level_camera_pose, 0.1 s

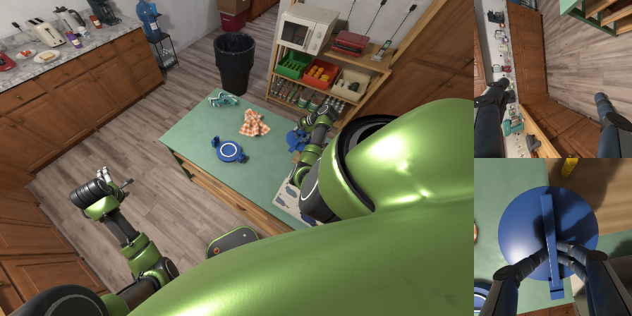R 381 773 575, 5 100 -7, 77 -8 -64, 8, tips 0 -13 144, 12 11 146, -12 11 146. L -545 669 254, -53 58 62, 37 82 -44, 126, tips 0 75 145, 12 -74 147, -12 -74 147. Base. Camera 944, 0 87 49, 100 0 0
R595693394505600493577492436008t500500500i500500500m500500500 L364667314447558562537582456126t500500500i500500500m500500500 B500500500

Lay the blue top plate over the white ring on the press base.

R586692395505600495584493446000t500526486i500477489m500477489 L364667313447558562537582456126
